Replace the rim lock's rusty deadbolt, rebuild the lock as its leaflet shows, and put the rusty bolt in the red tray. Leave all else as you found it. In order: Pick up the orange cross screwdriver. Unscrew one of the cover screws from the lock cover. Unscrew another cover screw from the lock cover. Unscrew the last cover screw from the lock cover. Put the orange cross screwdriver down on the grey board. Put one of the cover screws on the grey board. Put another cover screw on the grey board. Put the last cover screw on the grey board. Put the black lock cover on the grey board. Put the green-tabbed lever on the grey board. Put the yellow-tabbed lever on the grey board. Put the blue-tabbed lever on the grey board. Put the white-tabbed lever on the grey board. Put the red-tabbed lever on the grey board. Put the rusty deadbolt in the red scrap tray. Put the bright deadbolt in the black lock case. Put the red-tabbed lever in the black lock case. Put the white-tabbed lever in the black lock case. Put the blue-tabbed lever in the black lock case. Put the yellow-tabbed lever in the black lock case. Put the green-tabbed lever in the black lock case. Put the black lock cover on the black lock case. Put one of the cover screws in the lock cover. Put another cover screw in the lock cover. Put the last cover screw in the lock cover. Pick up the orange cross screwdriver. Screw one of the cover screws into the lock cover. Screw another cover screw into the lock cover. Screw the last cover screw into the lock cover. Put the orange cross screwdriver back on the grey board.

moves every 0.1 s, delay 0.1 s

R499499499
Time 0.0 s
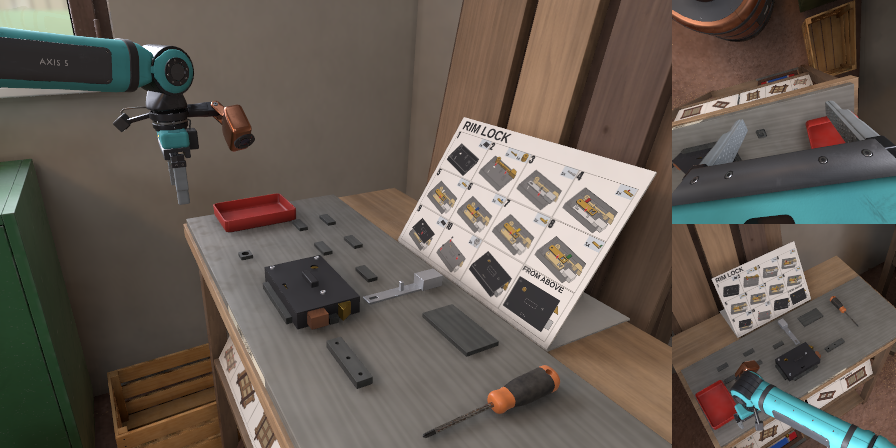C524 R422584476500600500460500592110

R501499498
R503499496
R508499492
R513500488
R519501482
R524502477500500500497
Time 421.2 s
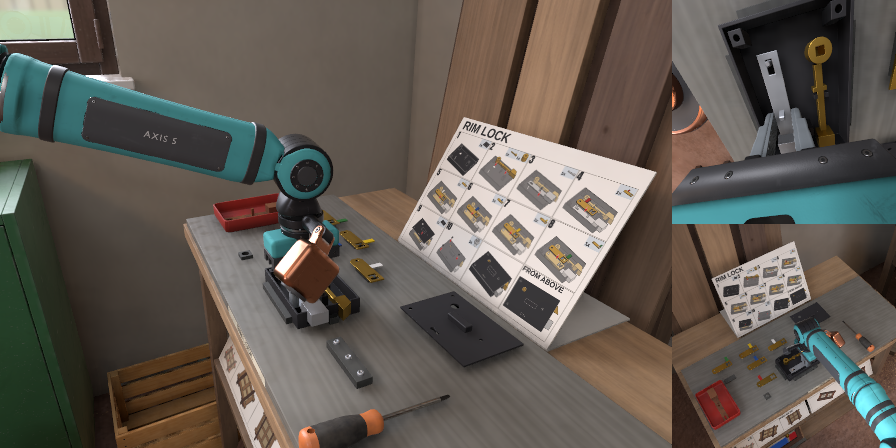C524 R485612422500600500590500544022

R499501499
R499501499
hold
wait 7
R499501500500500500514
R499502500500500500509
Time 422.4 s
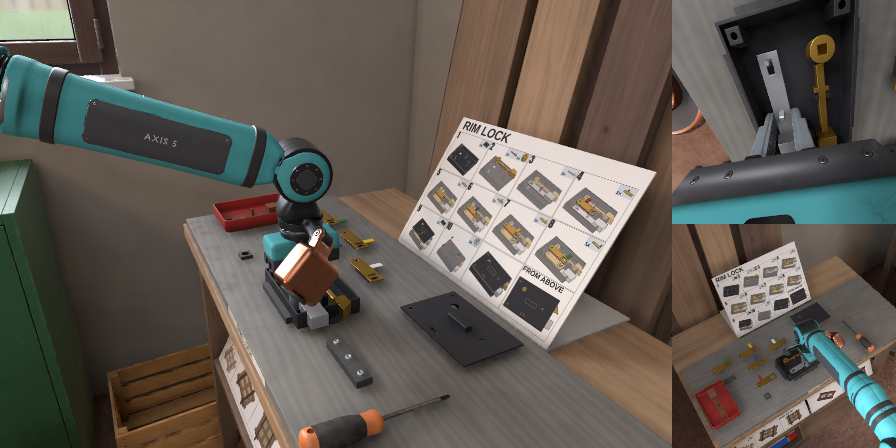C524 R485613421500600500590500544022

hold
hold
R500501500
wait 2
R500500500
R500499501
R500496501
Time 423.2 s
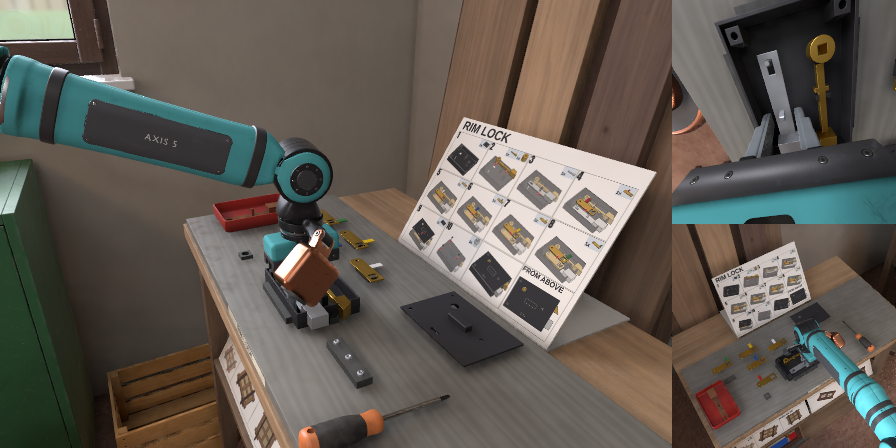C524 R485613421500600500590500544030

R500492501
R499489500
R498486500500500500504
R497482502
R496476506
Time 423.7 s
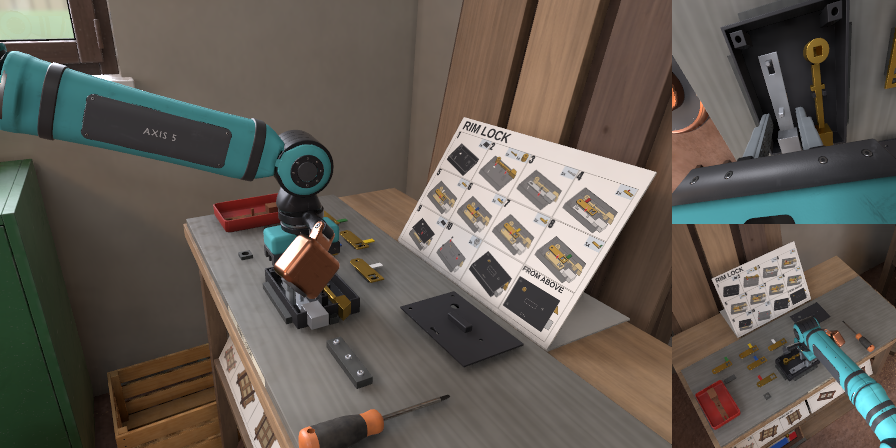C524 R486610422500600500590500544035

R493476518
R490481529
R487489539
R486495543
R485499545
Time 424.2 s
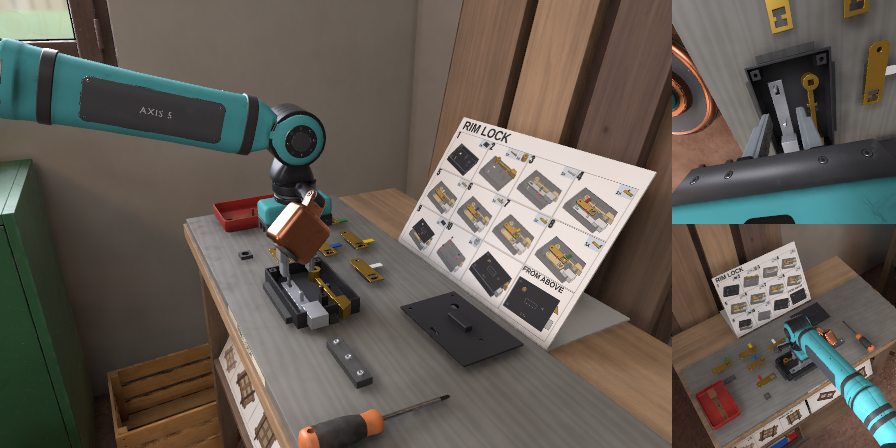C524 R482602432500600500590500543035

R484501545
R484501546
R485502546
R486505544
R488509540
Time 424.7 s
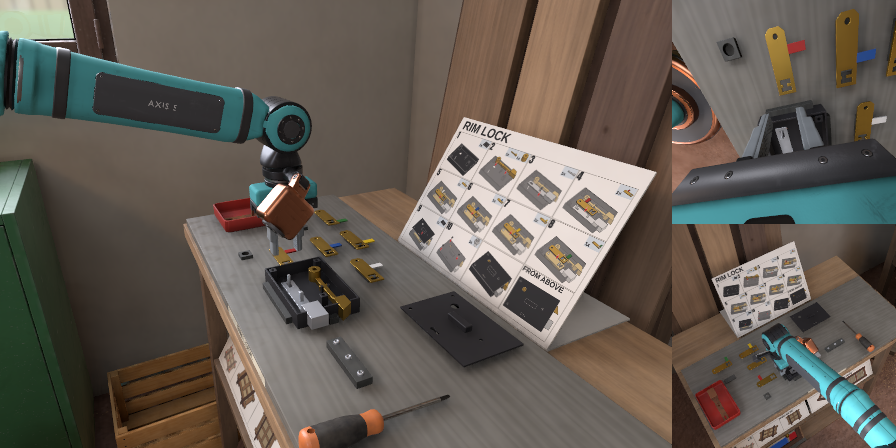C524 R475603453500600499590500543035

R490516530
R494521521
R496519512
R498513507
R498506502
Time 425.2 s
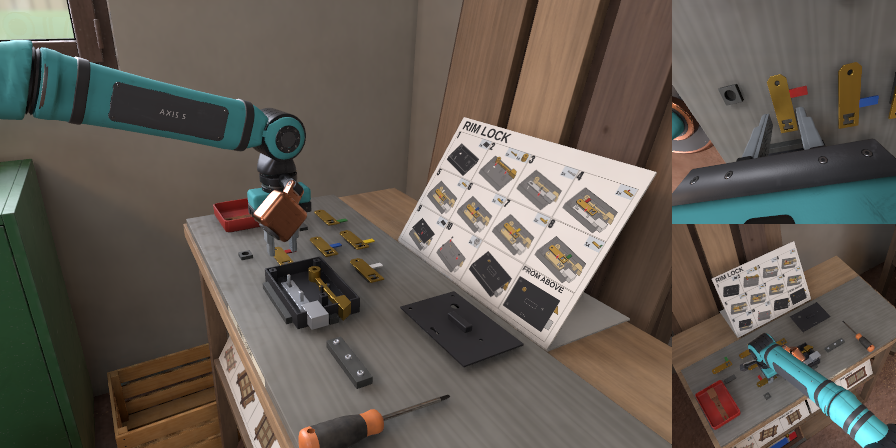C524 R472611464500600499590500544035

hold
hold
hold
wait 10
R500499499500500500503
R500500500
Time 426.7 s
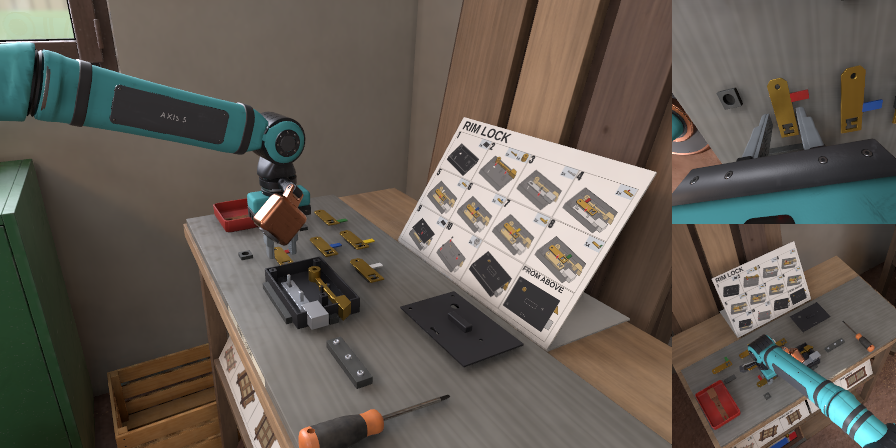C524 R472612464500600500590500544035

R500502500500500500495
R500504500
R500504500
R500504500
hold
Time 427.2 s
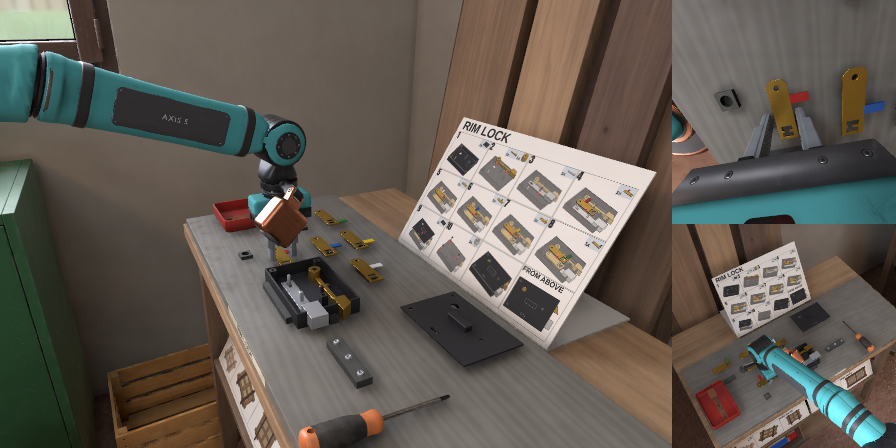C524 R472613464500600500590500544033

R499501499
hold
hold
hold
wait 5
R499499499500500500503
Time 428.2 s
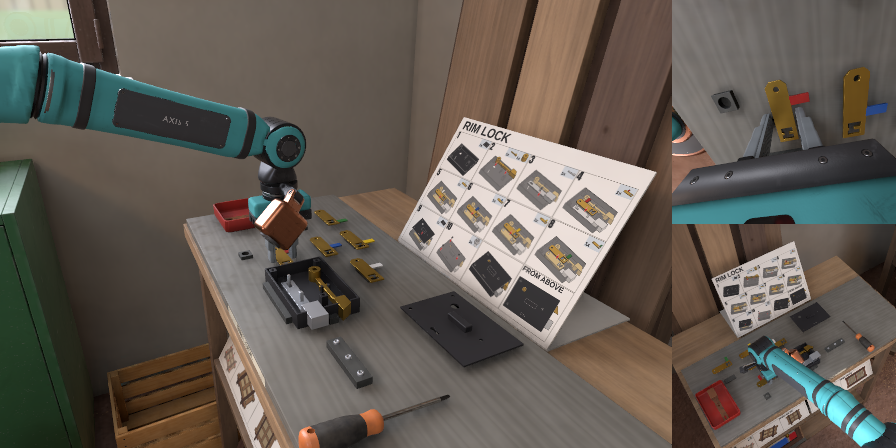C524 R472614464500600500590500544033

hold
R499499500500500500494
hold
R499499500500500500494
hold
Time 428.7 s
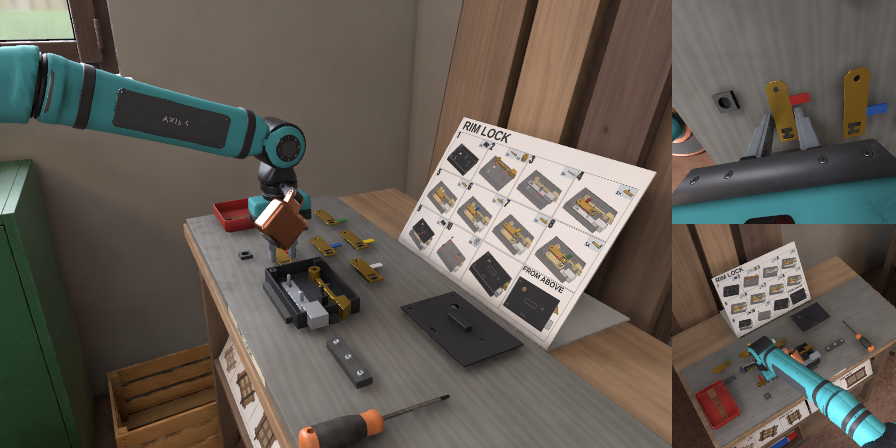C524 R472614465500600500590500544027

R499499499500500500494
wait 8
R500495499
R500490498
R501483496
R501477492
R504473482
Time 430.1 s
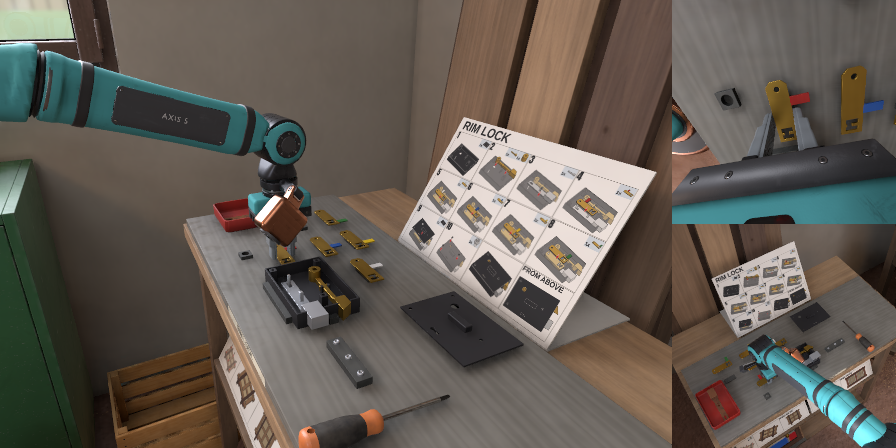C524 R472612464500600500590500544026

R506473471
R510481461
R511491456
R512498453
R511499452
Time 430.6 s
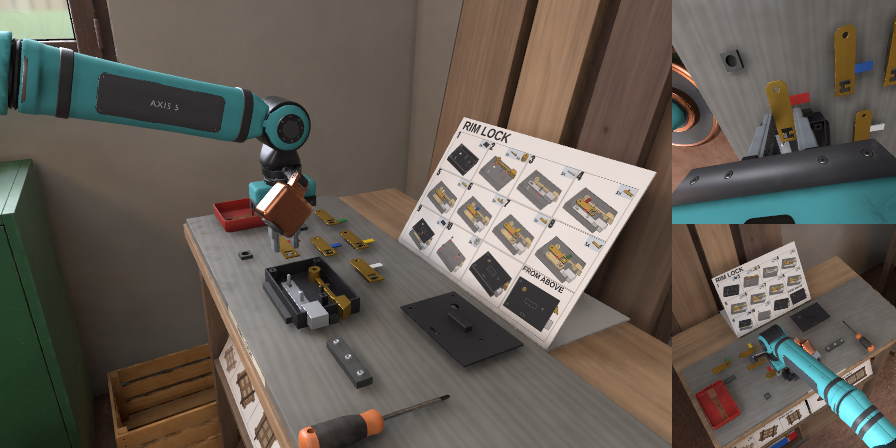C524 R476603452500600500590500544026

R511500453
R510502455
R509505463
R506507473
R503507484
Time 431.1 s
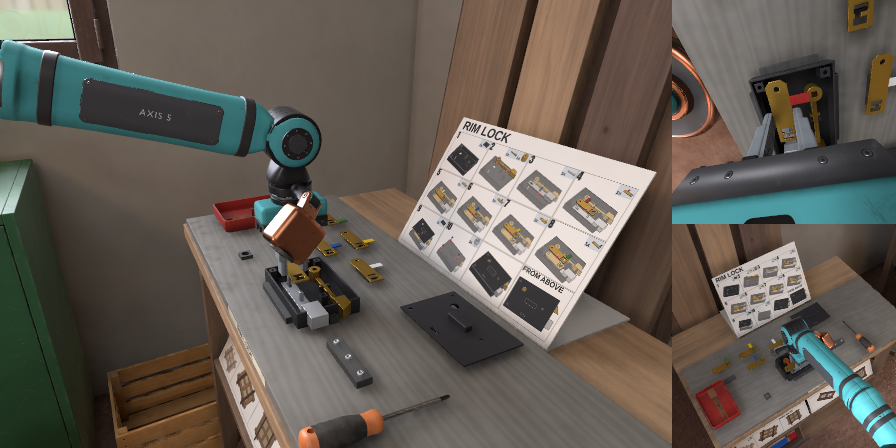C524 R481604432500600500590500544026

R501506493
R500503497
hold
hold
hold
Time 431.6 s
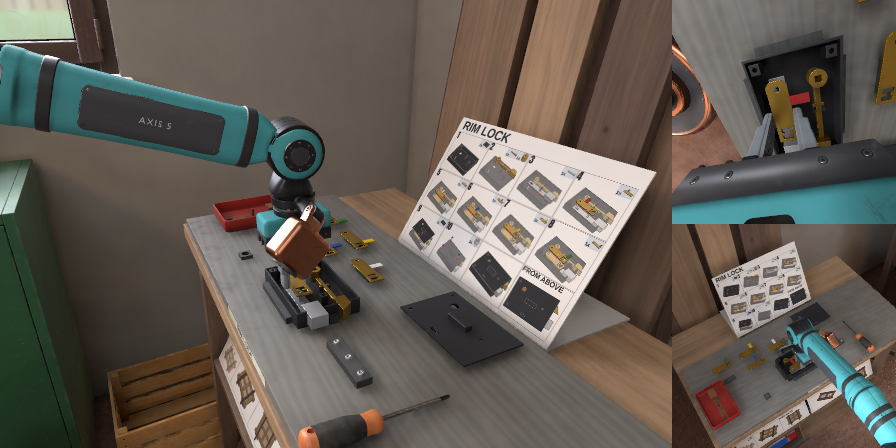C524 R482607428500600500590500544026

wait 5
R499499500
R499500501
R499501501
R499502500
R500502500
R500502500
R500503500
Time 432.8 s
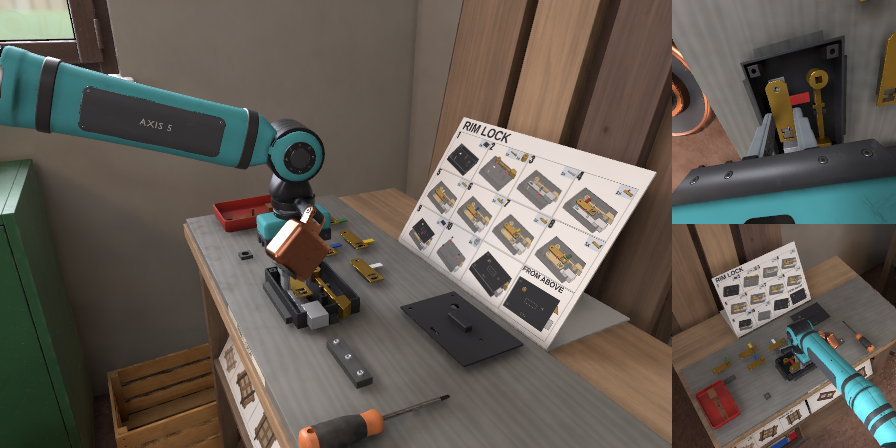C524 R482608428500600500590500544026

R499503500
R499502500
hold
hold
hold
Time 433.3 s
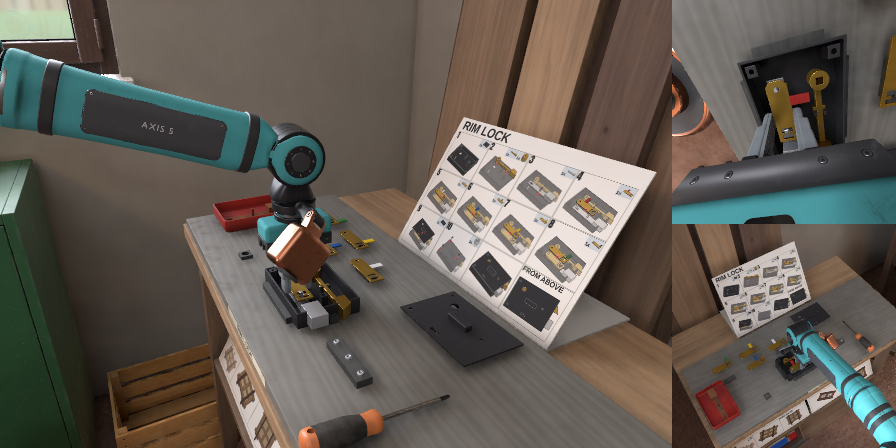C524 R482609428500600500590500544026

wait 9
R499499501
R498499501
R498501501
R498502501
R498503501
R498503501
R498503501
R498504501
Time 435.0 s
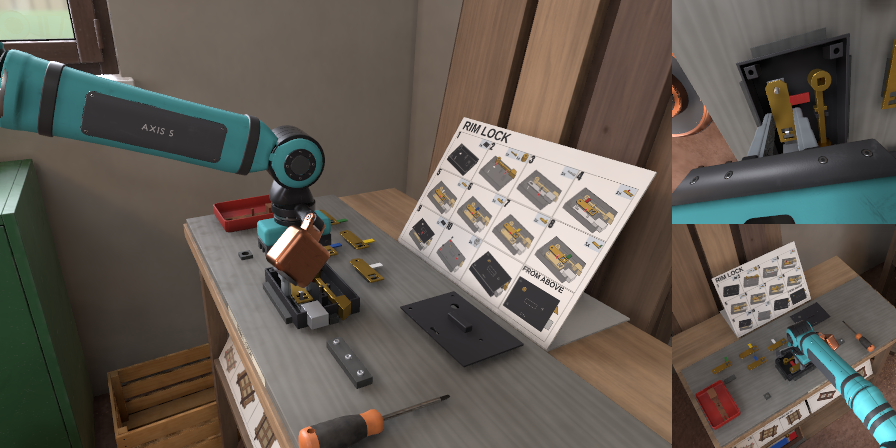C524 R482610428500600499590500543026

R498504501
R498505500
hold
R498502500
hold
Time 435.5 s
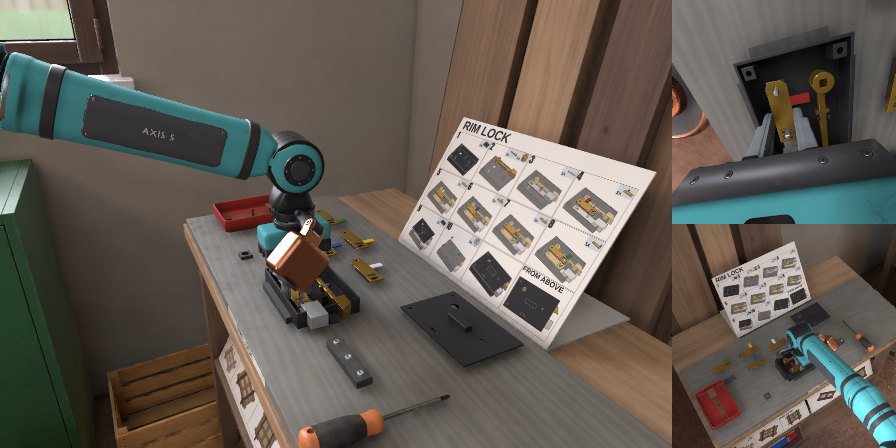C524 R482612428500600500590500543026

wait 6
R498501500500500500514
R498500500500500500507
hold
hold
hold
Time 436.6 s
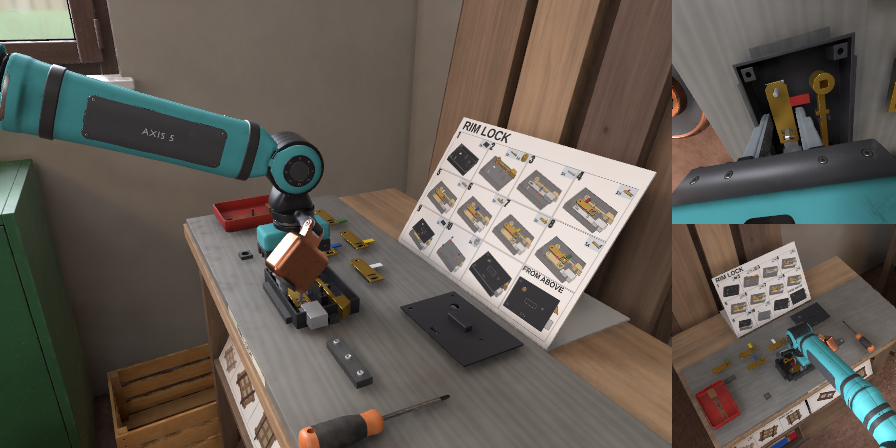C524 R482612428500600500590500543033

hold
R499498500
R499496500
R499493500
R500491500
R500489501
R501488502
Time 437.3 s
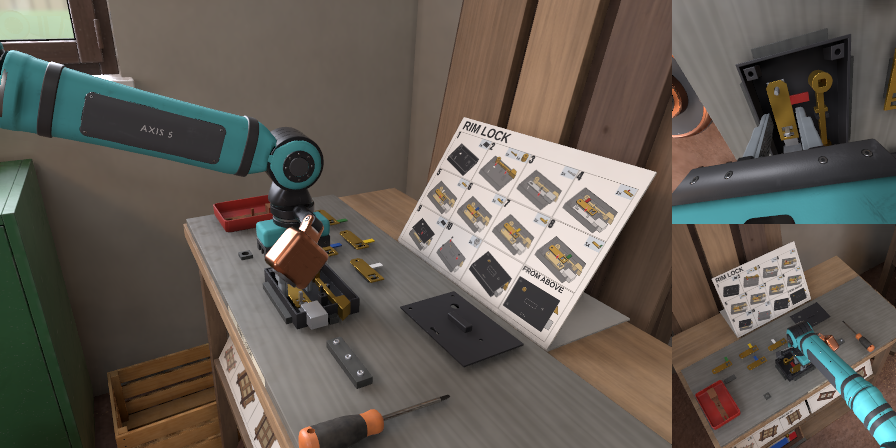C524 R482610428500600500590500543033

R502484503
R506481506500500500505
R516480514
R525484522500500500497
R532491528
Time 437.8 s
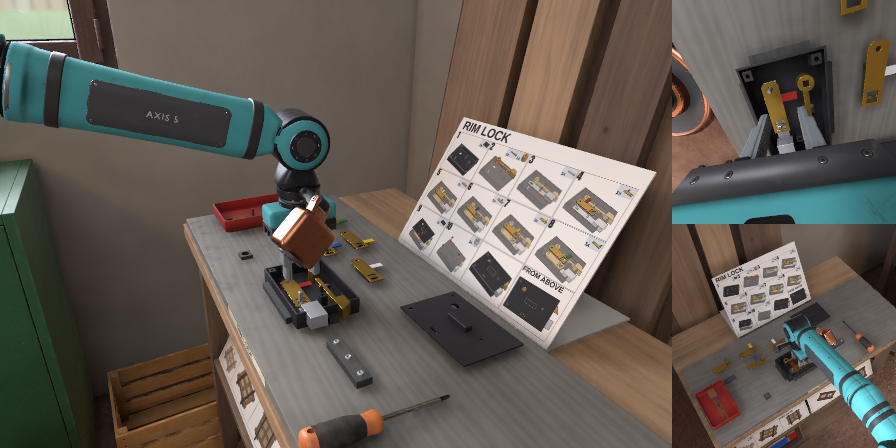C524 R486603432500600500590500543036

R533496530
R533499531
R533501532501500500500
R532502532
R531505529
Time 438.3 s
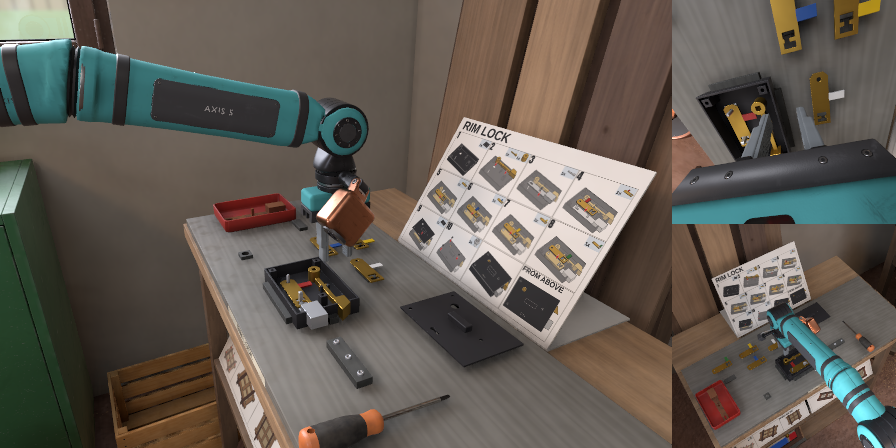C524 R500602445500600500590500543035

R525511523
R518516516
R511516510
R506512505
R502507502
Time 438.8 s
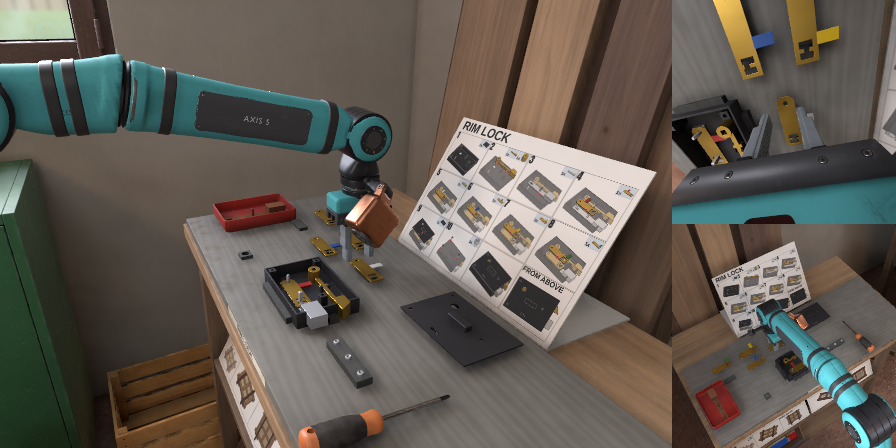C524 R510608454500600500590500543035

hold
hold
hold
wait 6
R499500500500500500503
R499501500
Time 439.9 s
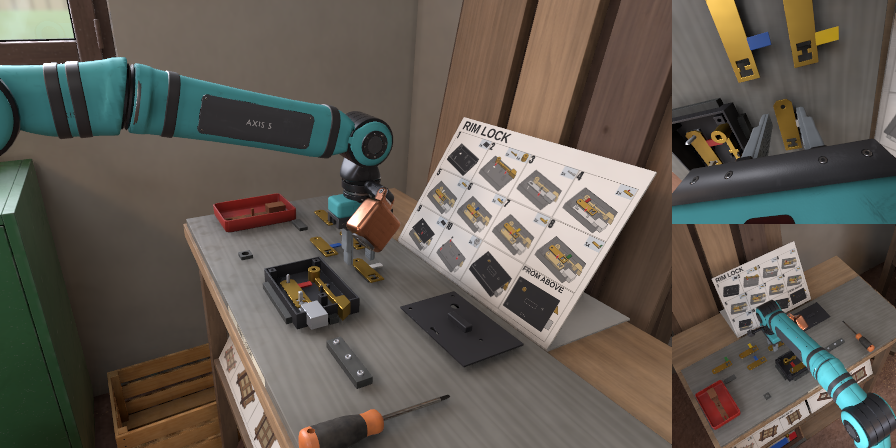C524 R510610454500600500590500543035

R500503500500500500495
R501504500
R501505500
R500505500
R500504500
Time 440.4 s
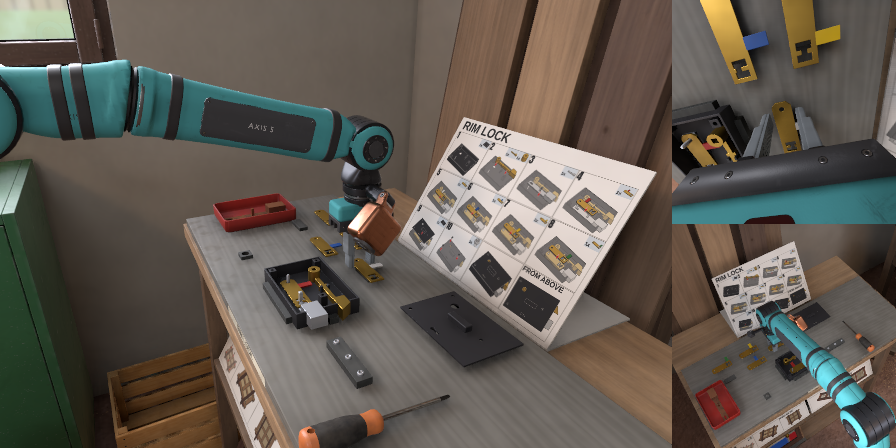C524 R510612455500600500590500543033

hold
hold
R499499500
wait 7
R499499499500500500503
R499498499500500500494
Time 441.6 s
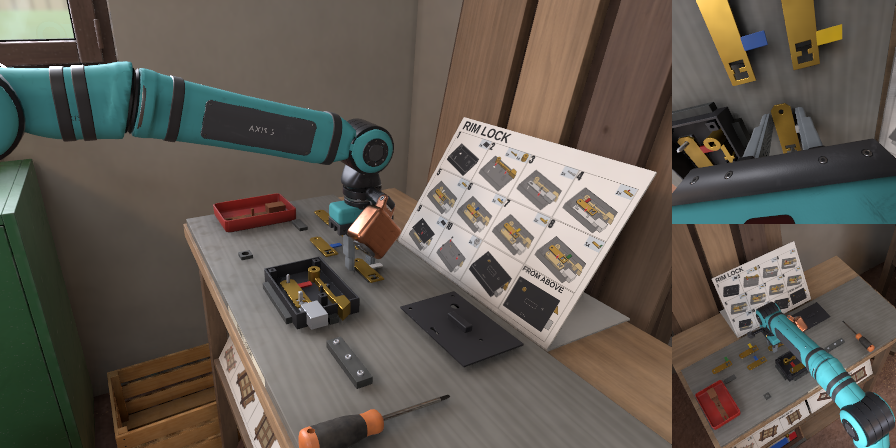C524 R510613455500600500590500543033

R499498499500500500494
R499498499500500500494
R499499500500500500494
hold
R499499500500500499494
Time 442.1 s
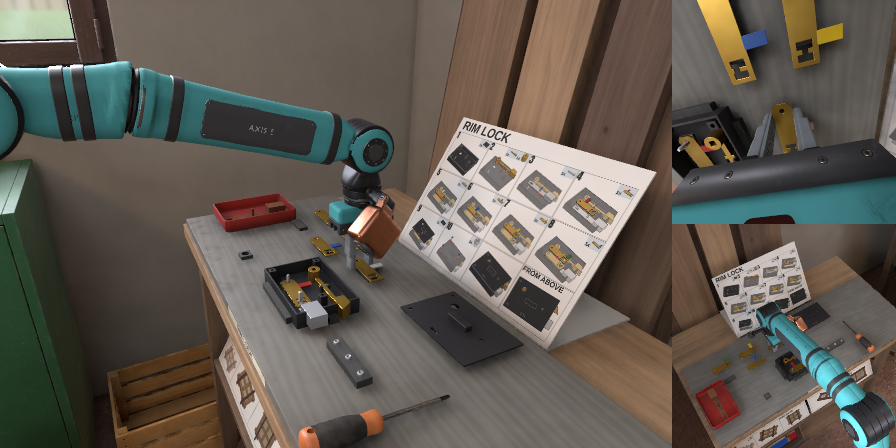C524 R510613455500600500590500543026

hold
hold
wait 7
R499496499
R498492499
R496485497
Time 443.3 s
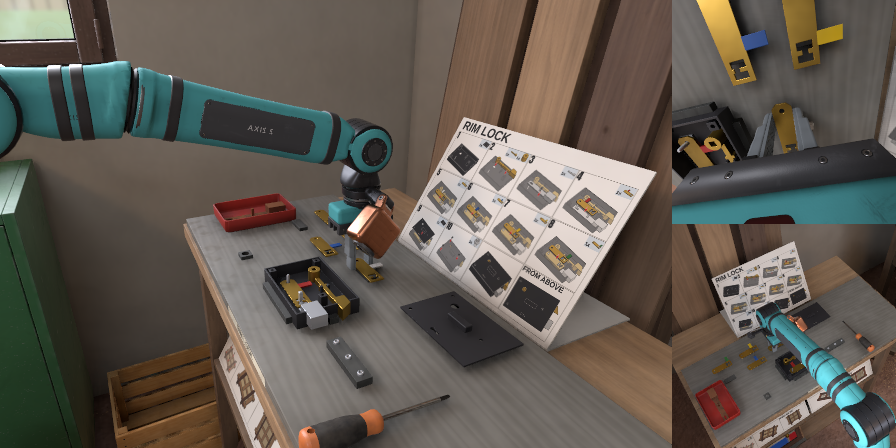C524 R510613455500600500590500543026

R492479494
R485476489
R476477484
R468484480
R463490477
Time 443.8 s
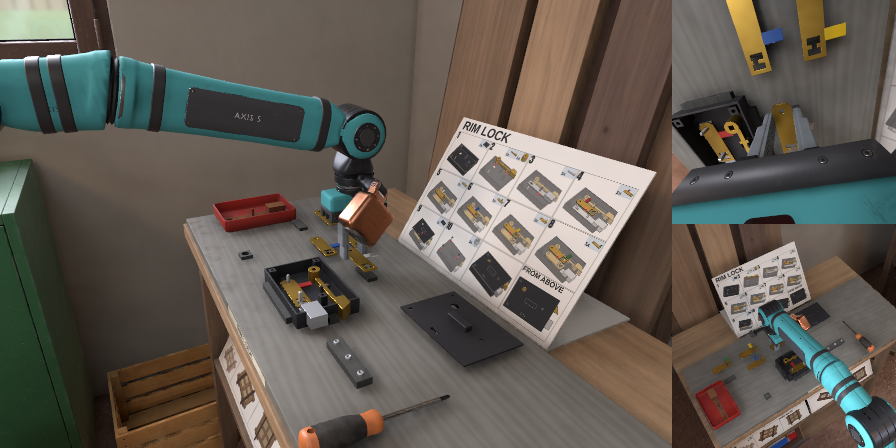C524 R506605451501600500590499543026

R460496475
R459498473
R459499473
R461501475
R468505480
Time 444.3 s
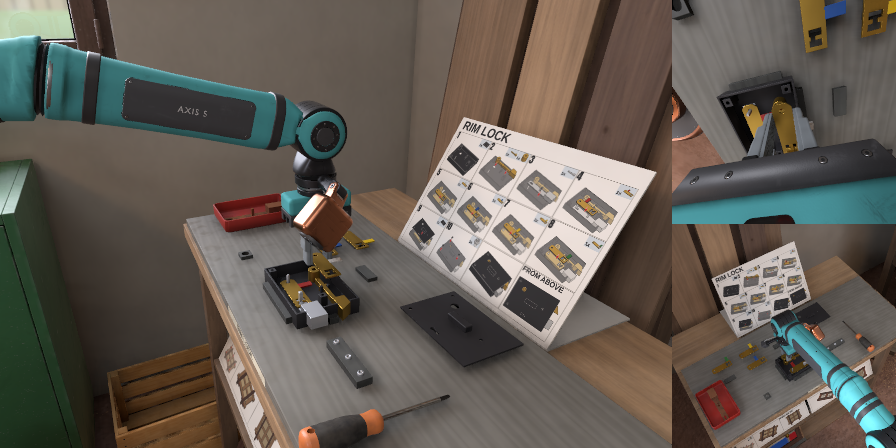C524 R489603440501600500590499543026

R477508486
R486508492
R493506496
hold
hold
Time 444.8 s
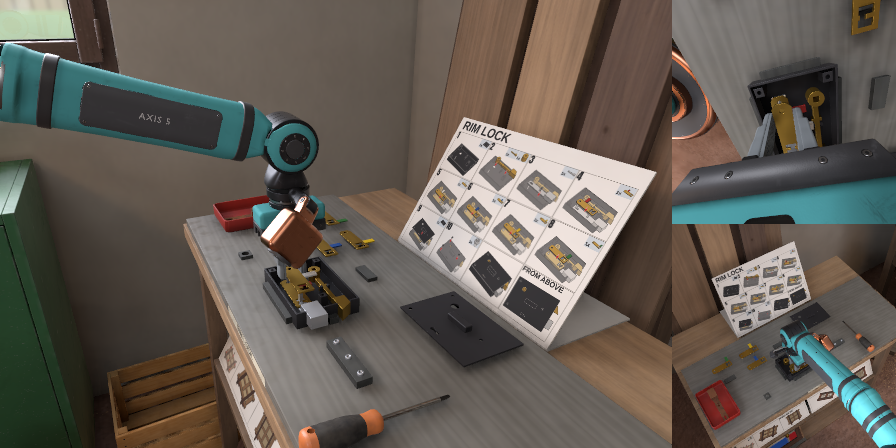C524 R480606434501600500590499543026

hold
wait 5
R498500501
R496501501
hold
R497500500
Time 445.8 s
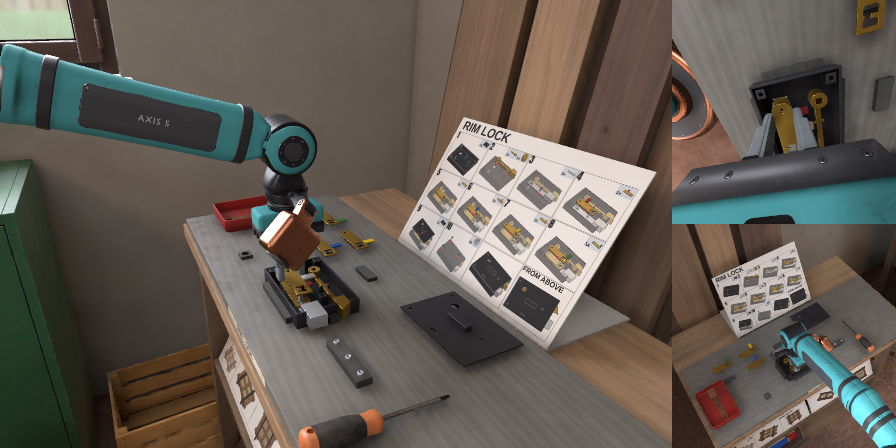C524 R479607435501600500590500543026

hold
R499500500
R499500500
hold
hold
hold
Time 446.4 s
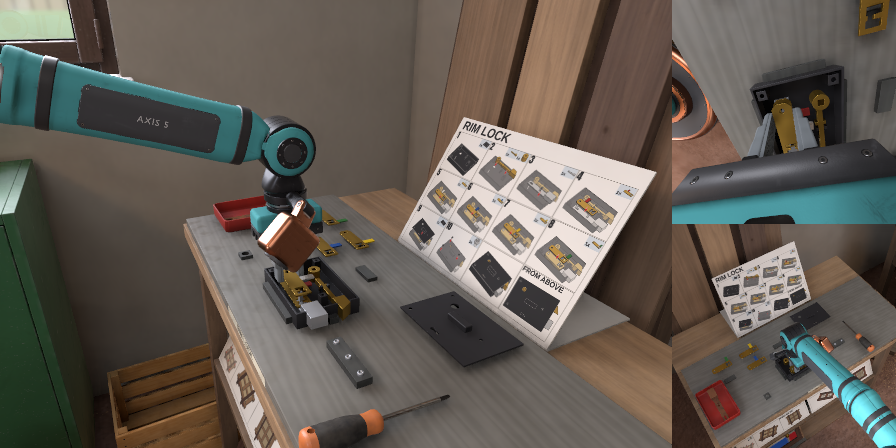C524 R479608435501600500590500543026

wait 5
R500499499
hold
R500501499
R500502500
R499502500
R499502500
R498502500
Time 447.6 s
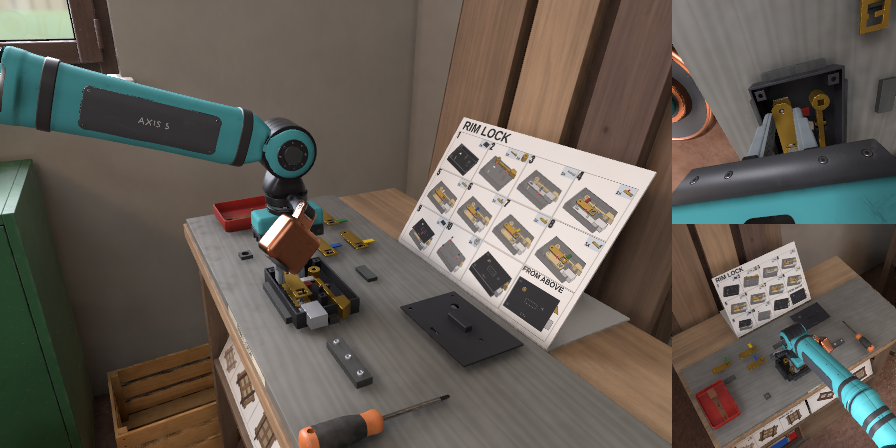C524 R479608434501600500590500543026

R499503500
R499501501
hold
hold
hold
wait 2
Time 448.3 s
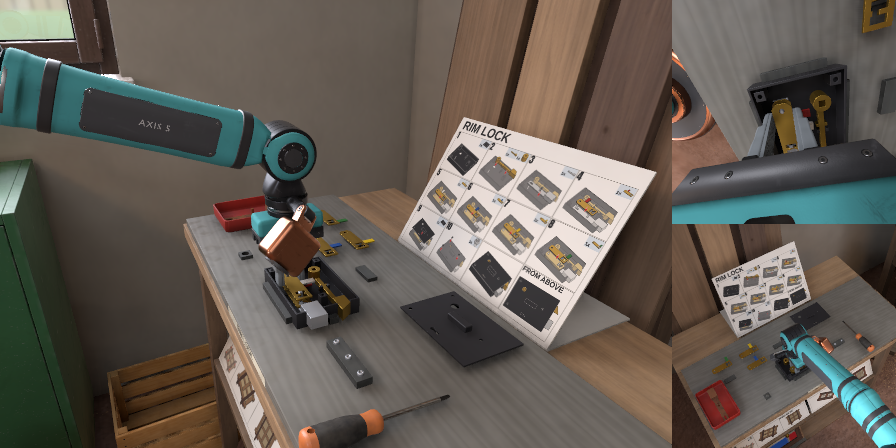C524 R479609434501600500590500543026

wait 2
R499500500
R499501500
R499503500
R499504500
R499503500
R499502500
hold
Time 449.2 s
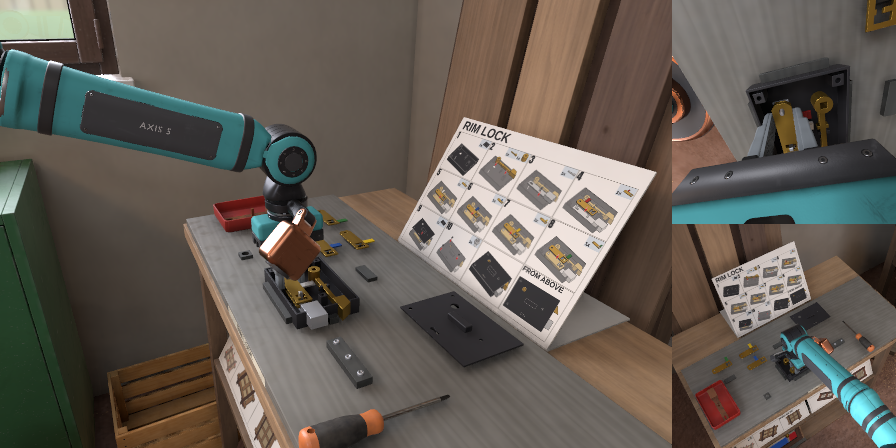C524 R479611434501600500590500543026

hold
hold
R499500500500500500514
R499500500500500500507
hold
R498499500
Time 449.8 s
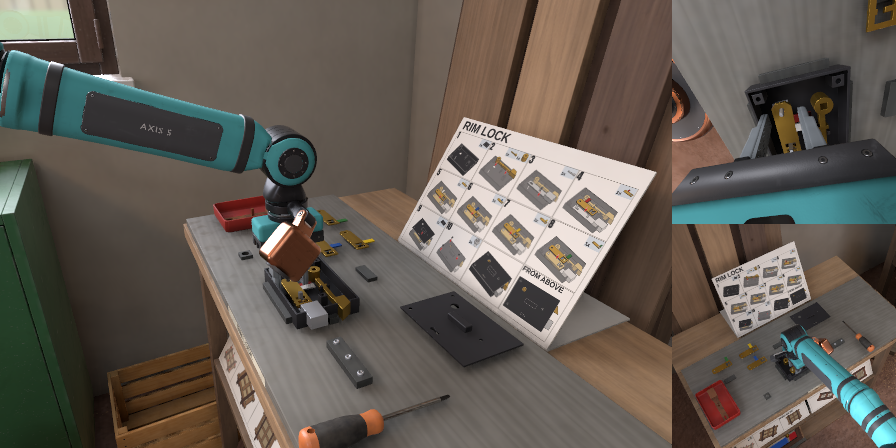C524 R479611435501600500590500543039

hold
hold
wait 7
R499498500
R498496500
R498493500
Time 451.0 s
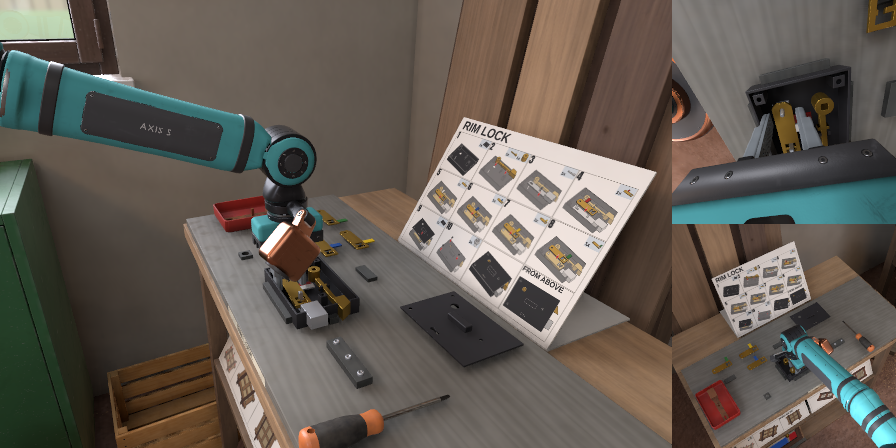C524 R479611435500600500590500543033

R498490500
R499489500
R500488500500500500504
R501484505
R502480513
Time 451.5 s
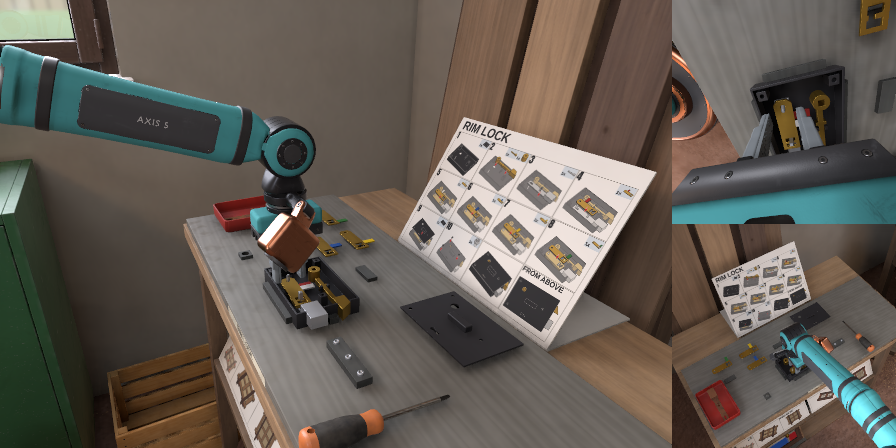C524 R479607435501600500590500543036

R507481526
R512488537
R515495545
R515499548
R514502548501500500503
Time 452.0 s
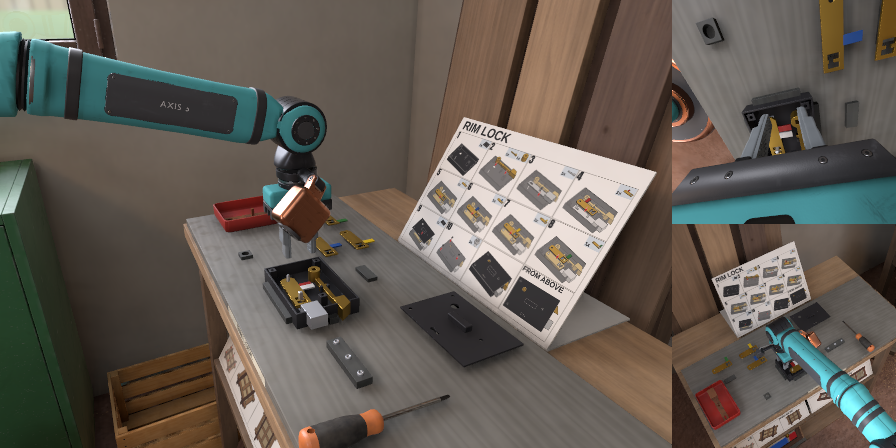C524 R483602449500600499590500543037

R514503548
R514504547501500500495
R514505544
R511512536
R508518526
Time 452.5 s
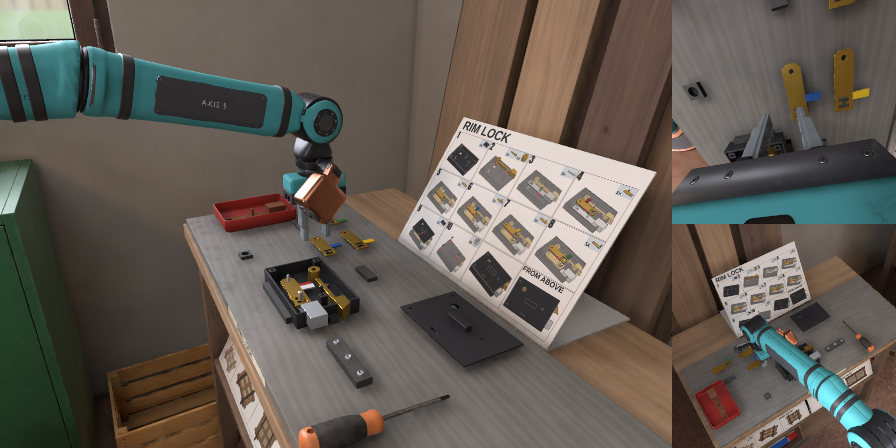C524 R489604469500600500590500543035

R505519516
R503514509
hold
R500502501
hold
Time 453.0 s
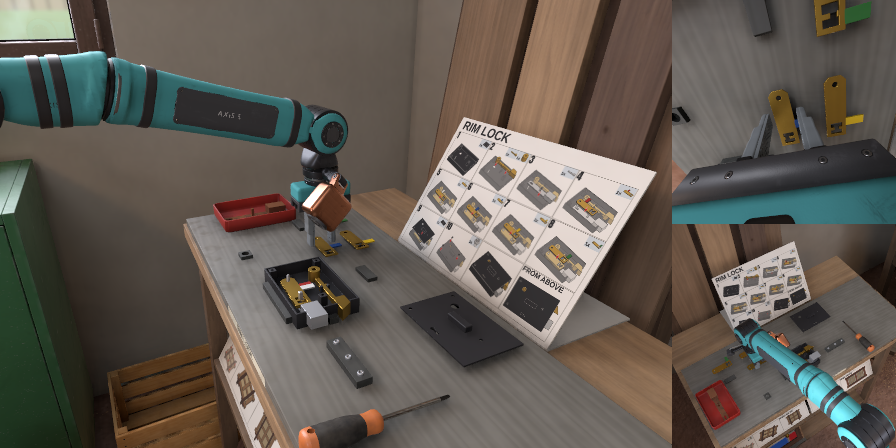C524 R491611476500600500590500543035

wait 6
R499499499500500500503
R499500500
R499501500500500500497
R499502500
R498502499
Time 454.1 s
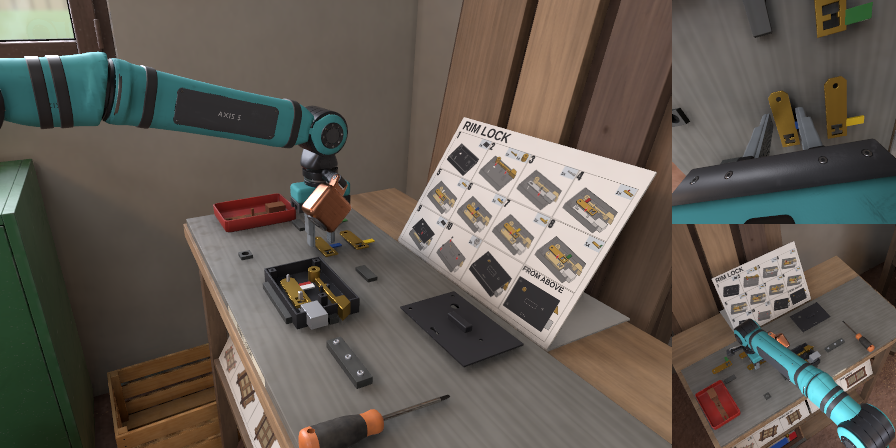C524 R491611476500600500590500543033

R498502498
R499501499
R500500499
hold
hold
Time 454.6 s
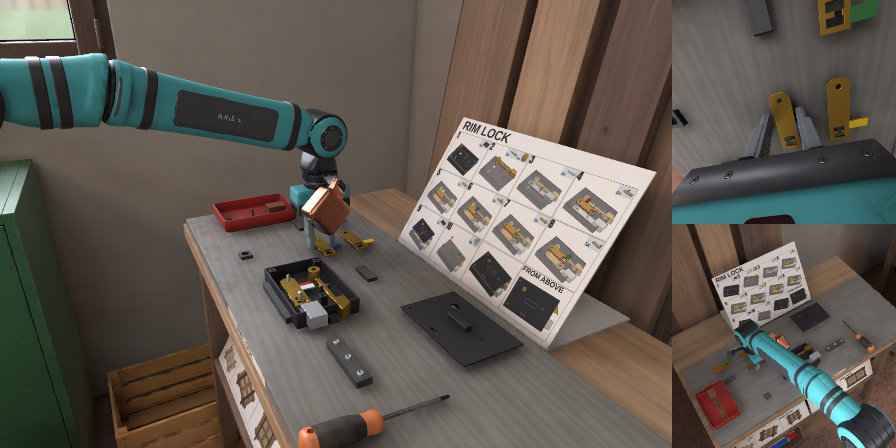C524 R491613476500600500590500543033

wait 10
R499499499500500500503
hold
R499499499500500500494
hold
R499498499
hold
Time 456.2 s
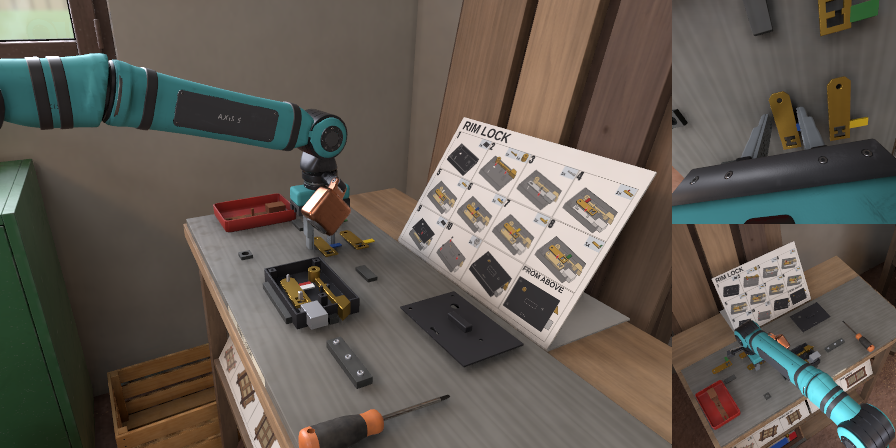C524 R491613476500600500590500543036

hold
R499499499500500500494
hold
R499499499500500500494
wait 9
R500496499
R499492499
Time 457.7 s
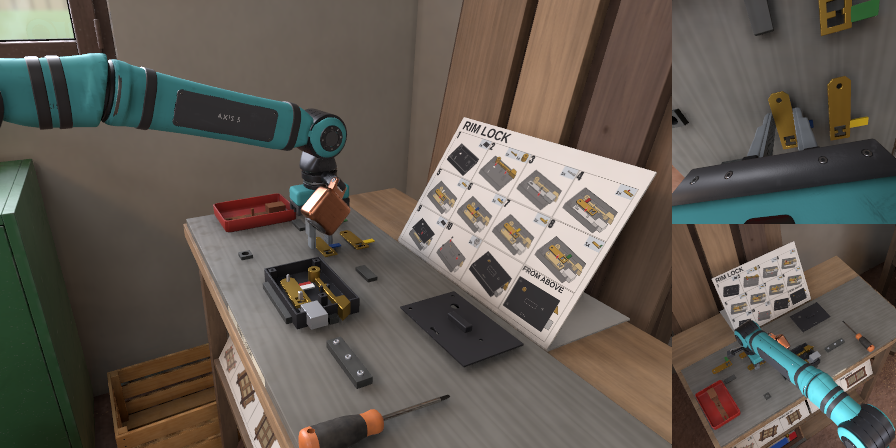C524 R491612476500600500590500543026

R499484496
R497479491
R495477482
R493479473
R490486463
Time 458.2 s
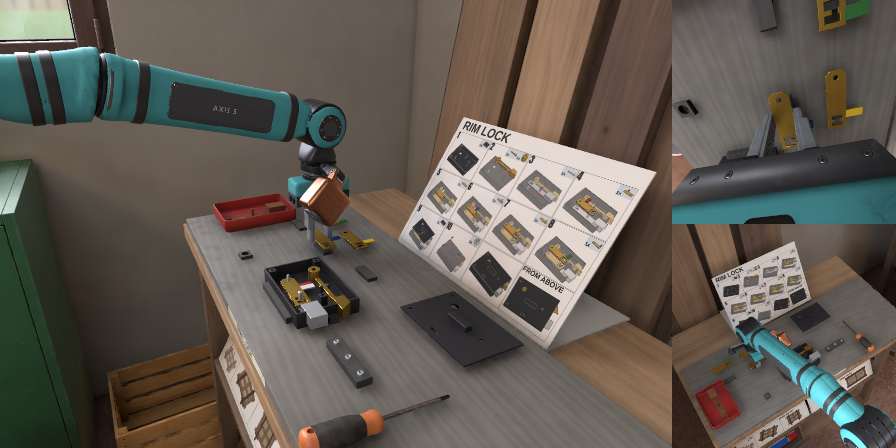C524 R490607473500600500590500543026

R488493456
R488497453
R488497452
R487498452
R486499452
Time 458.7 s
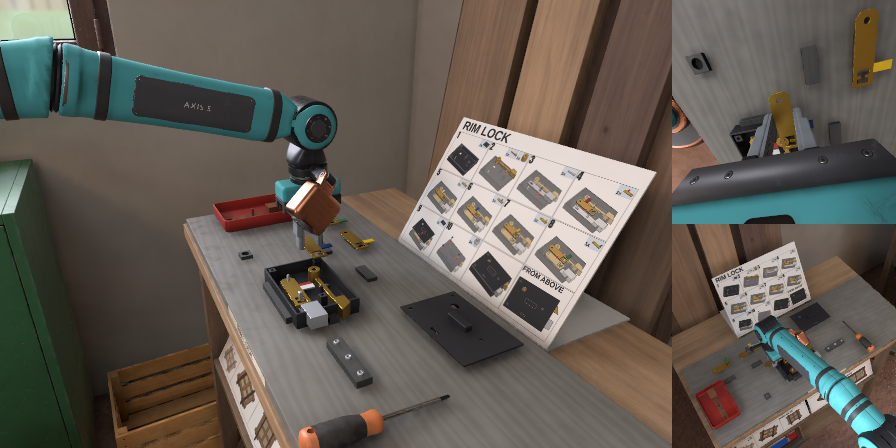C524 R486603455500600500590500543026

R487501453
R489502455
R491506464
R493508475
R496507486
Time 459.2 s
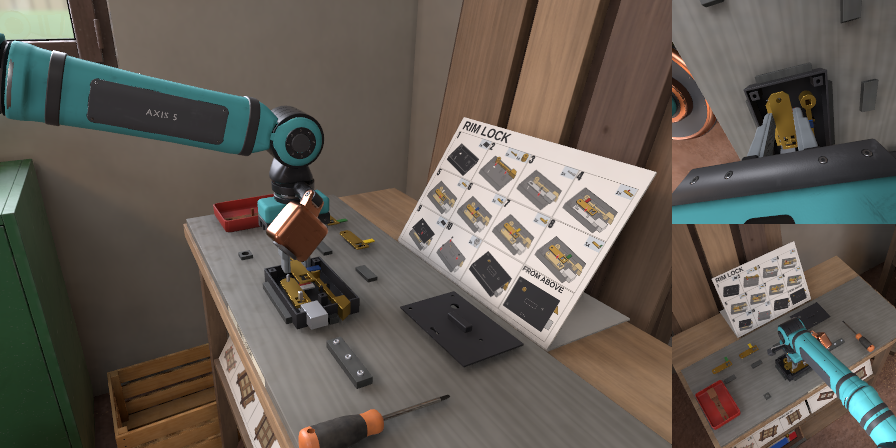C524 R481604435500600501590500543026

R498505493
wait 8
R499499499
hold
R500500499
R500501499
